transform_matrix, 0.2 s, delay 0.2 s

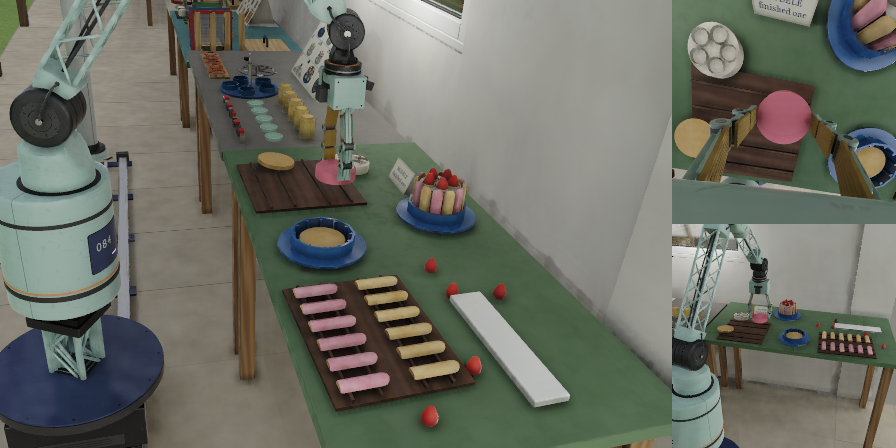R 691 209 93, 1 0 -100, 55 -84 0, 102. Base. Camera 1003 -1291 743, -17 86 -47, 97 23 7
matrix: 0.838 0.546 0.006 0.691 0.546 -0.838 -0.001 0.209 0.005 0.004 -1.000 0.093; gripper: 0.102
base: 0.000 0.000 0.000

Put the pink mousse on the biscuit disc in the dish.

matrix: 0.838 0.546 0.002 0.698 0.546 -0.838 -0.001 0.147 0.001 0.002 -1.000 0.103; gripper: 0.099
